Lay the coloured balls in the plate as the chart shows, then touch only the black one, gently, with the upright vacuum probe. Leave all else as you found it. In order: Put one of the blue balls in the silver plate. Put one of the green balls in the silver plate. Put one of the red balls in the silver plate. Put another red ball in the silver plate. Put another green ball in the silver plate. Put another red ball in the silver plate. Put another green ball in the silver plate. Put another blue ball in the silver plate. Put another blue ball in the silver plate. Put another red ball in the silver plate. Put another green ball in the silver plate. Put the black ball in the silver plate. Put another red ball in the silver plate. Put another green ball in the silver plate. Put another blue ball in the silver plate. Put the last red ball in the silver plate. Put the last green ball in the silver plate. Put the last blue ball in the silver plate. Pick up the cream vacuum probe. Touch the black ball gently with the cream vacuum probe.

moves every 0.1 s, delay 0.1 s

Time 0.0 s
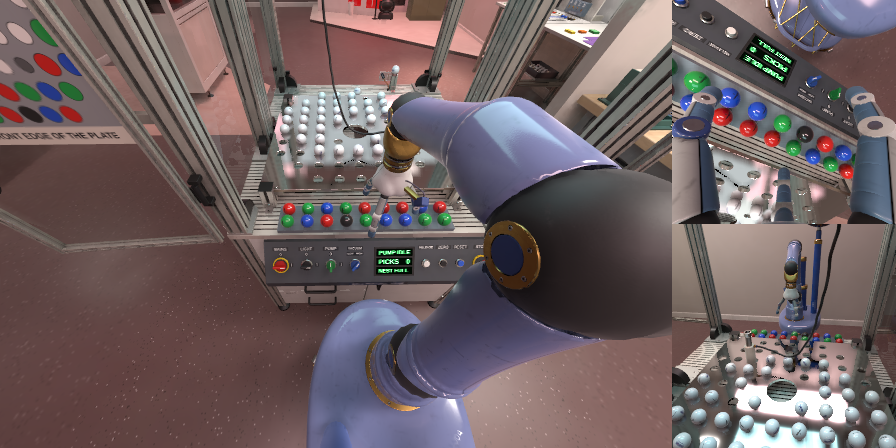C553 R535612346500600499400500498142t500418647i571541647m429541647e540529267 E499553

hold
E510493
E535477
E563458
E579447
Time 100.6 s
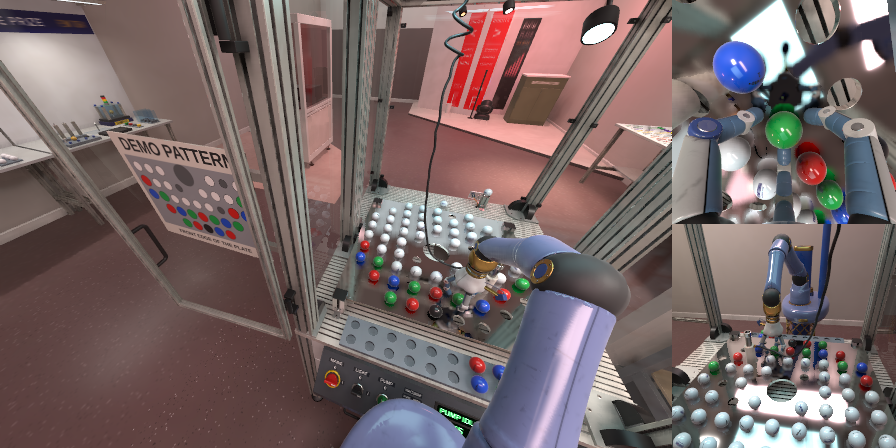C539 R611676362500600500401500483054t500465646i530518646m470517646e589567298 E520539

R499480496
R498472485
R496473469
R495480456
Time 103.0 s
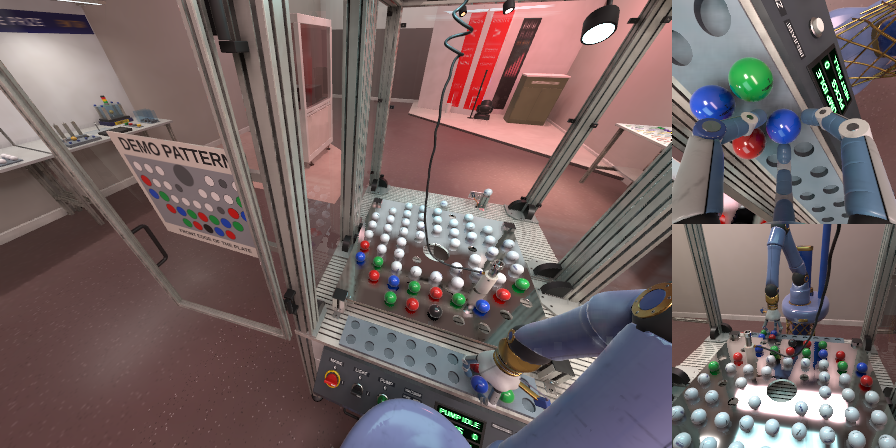C539 R604685301500600500401500483045t500469646i527515647m473516646e586547272 E520539

R500505500t500501500i498499500m501499500
Rt500504499i495497498m504497499
Rt500507497i491495496m508495496
Rt500508497i490494496m510494496
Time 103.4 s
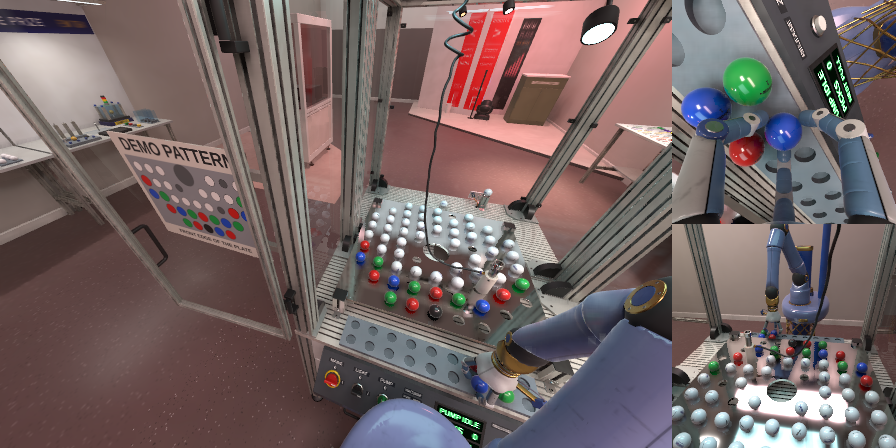C539 R604687301500600500401500483039t500472646i523514646m476514646e587549274 E520539

hold
R500498500
R500495500
R500485500
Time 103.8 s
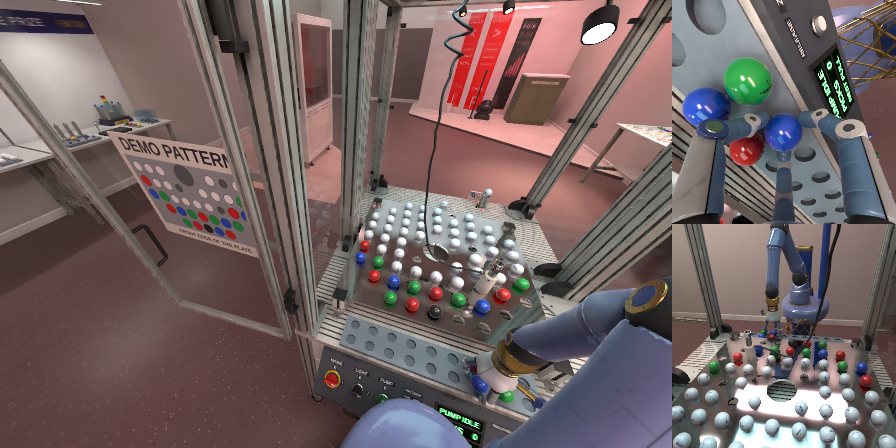C539 R604686301500600500401500483037t500473646i523513646m477513645e587549274 E520539

R500475501
R500464505
R500459513
R500463525
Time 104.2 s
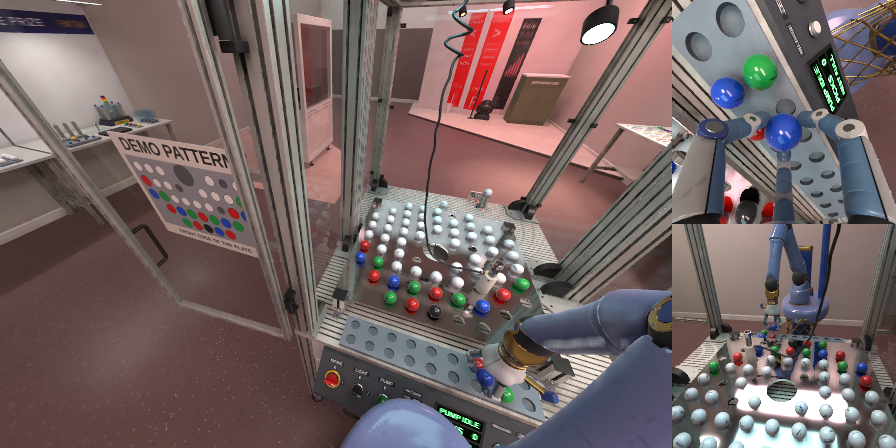C539 R604674303500600500401500483037t500473646i523513646m477513645e581543267 E520539

R501470536
R501482544
R501492548
R501499550e509514529
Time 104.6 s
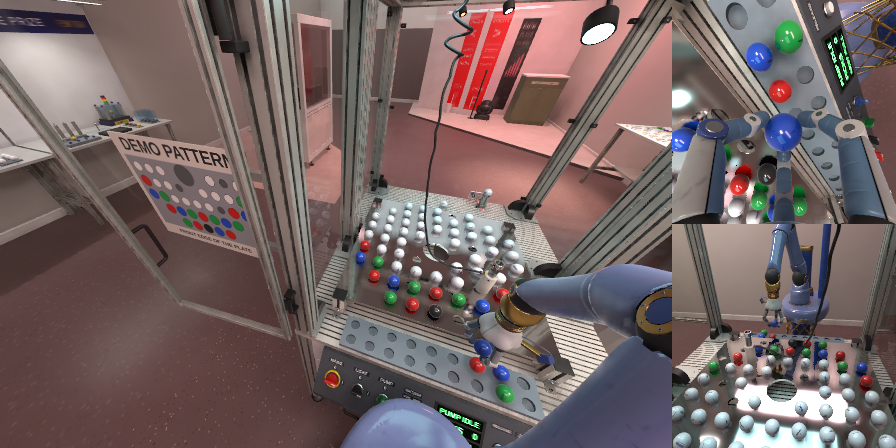C539 R604663321500600500401500483037t500473646i523513646m477513645e578543270 E520539

R501503549
R501510545
R502517539
R501521526
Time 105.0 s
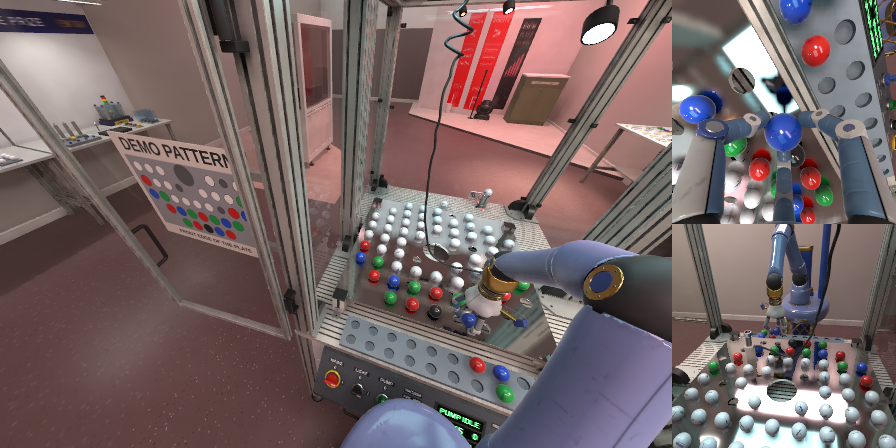C539 R605666339500600499401500483037t500473646i523513646m477513645e581549280 E520539

R500521513
R500517504
R500513501
R500507500
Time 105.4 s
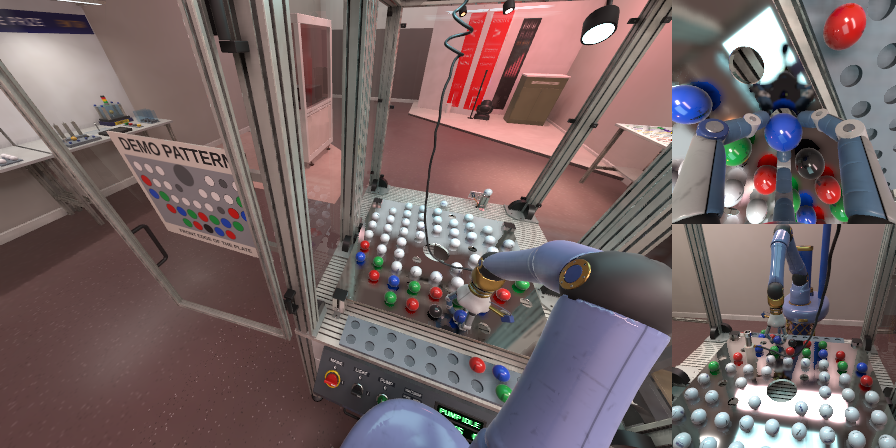C539 R605674344500600500401500483037t500473646i523513646m477513645e585555288 E520539

R500502499
hold
hold
Rt500505499i494496498m507497498
Rt500502499i498499499m502499499
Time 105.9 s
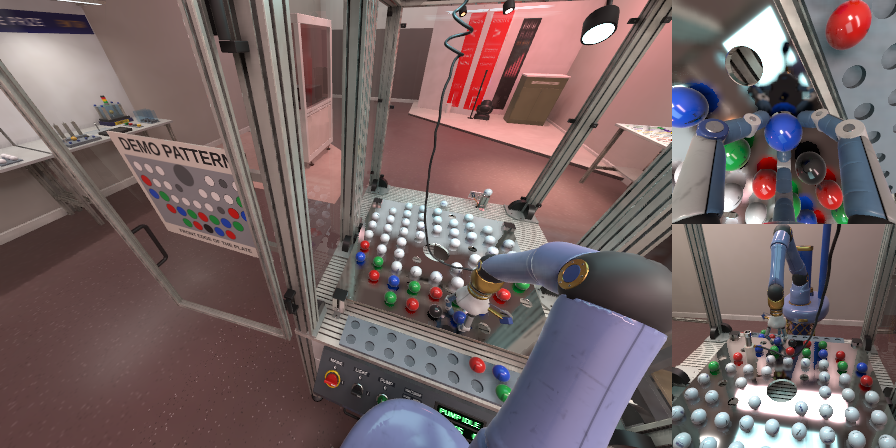C539 R605675344500600500401500483037t500473646i523513646m477513645e585556288 E520539

Rt500499500i501500500m499500500
Rt500499500i501501500m499500500
Rt500498500i501501500m498501500
Rt500498500i502501500m498501500
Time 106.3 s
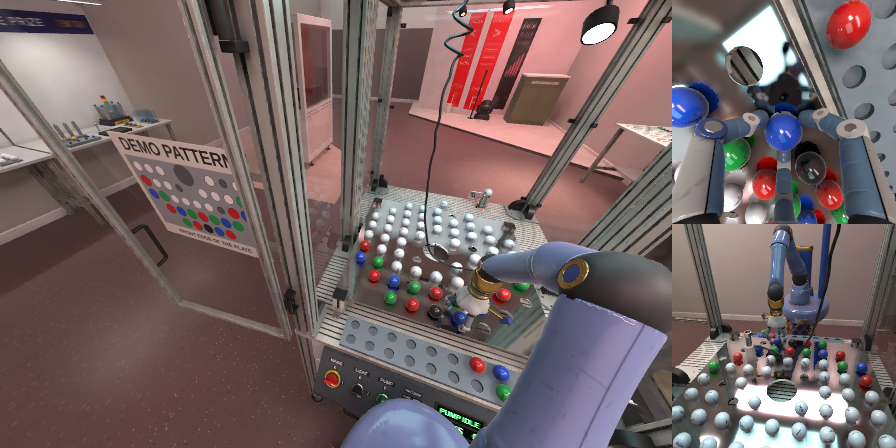C539 R605675344500600500401500483041t500471646i524514646m475514646e585556288 E520539

Rt500495500i505503500m496503500
Rt500495500i505503500m496503500
hold
Rm497501501
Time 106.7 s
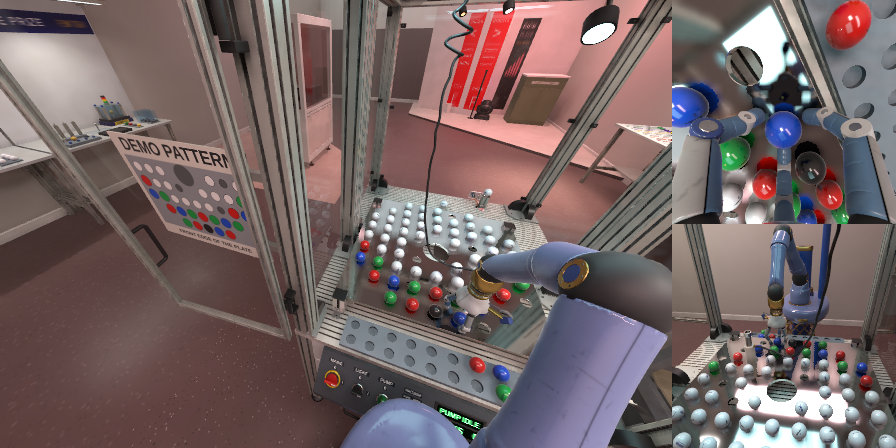C539 R605675344500600500401500483051t500466646i529517646m471517646e585556288 E520539

R500498500i501501501
R500488499
R501477495
R502472482
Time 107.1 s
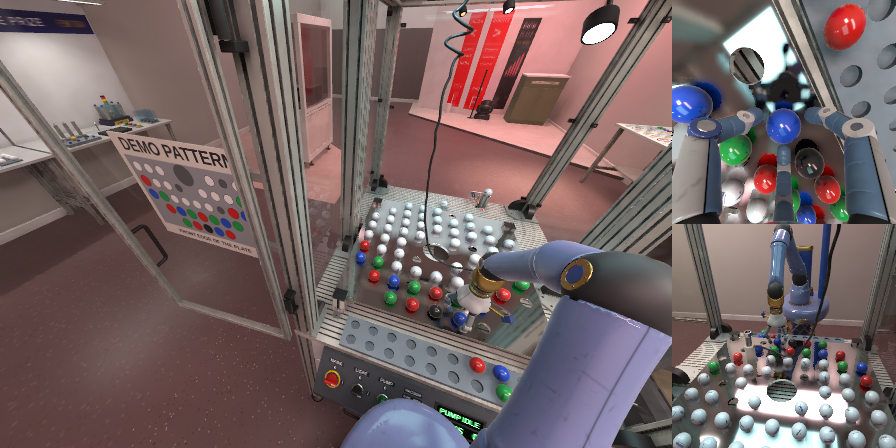C539 R605672343500600500401500483054t500465646i530518647m469518647e585555287 E520539

R503474469
R504484458
R505495454
R505508455
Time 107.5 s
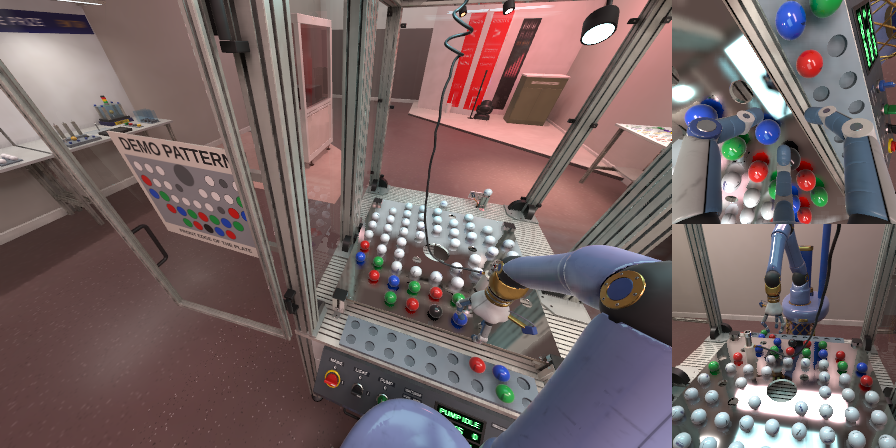C539 R606663330500600501401500483054t500465646i530518647m469518647e581547276 E520539

R505519459
R503528471
R502531484
R501526494
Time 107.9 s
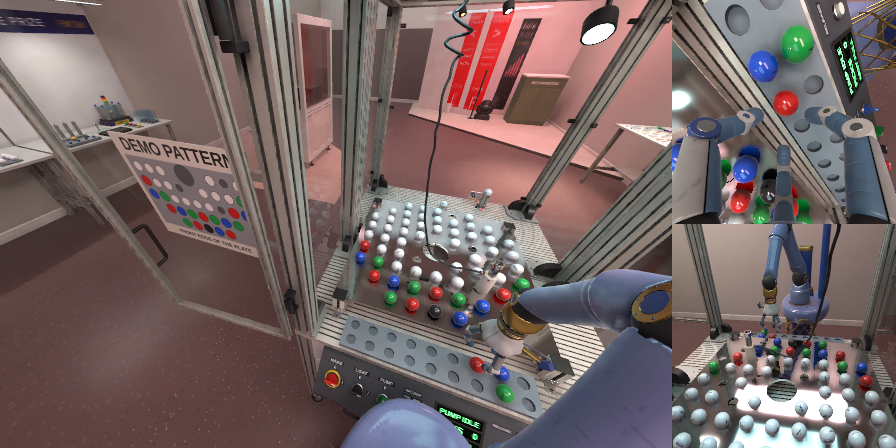C539 R608672315500600501401500483054t500465646i530518647m469518647e582545270 E520539

R500517498
R500508499
R500502500
hold
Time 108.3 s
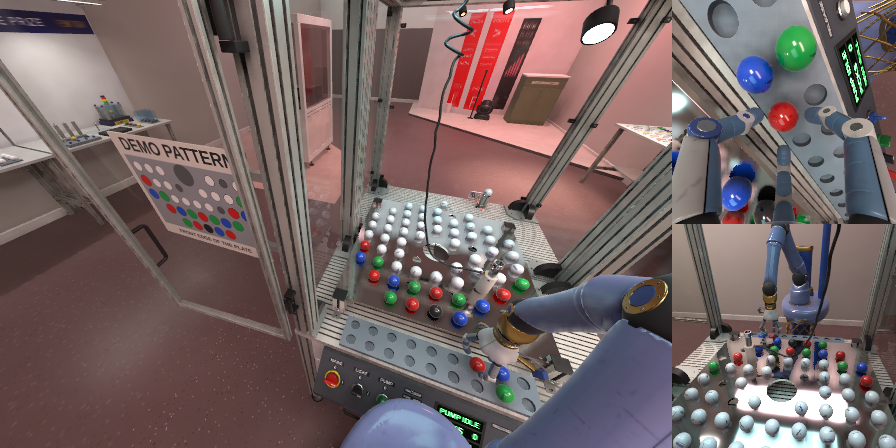C539 R608679313500600500401500483054t500465646i530518647m469518647e586548274 E520539

hold
R501508500t500502501i497498500m503499500
R501516500t500504501i495497500m505498500
R501517500m505498500
R500514499t500506500i495497500m505497500
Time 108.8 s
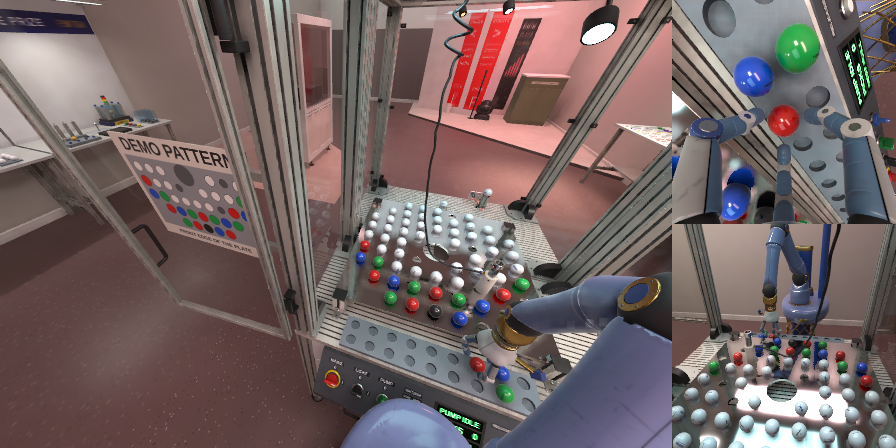C539 R608682314500600500401500483050t500467647i528517647m471517647e588550276 E520539

R500509499t500502499i498499499m501499499
R500504500t500506498i494496498m506496498
Rt500508497i490494496m510494496
Rt500509497i488493495m511493496
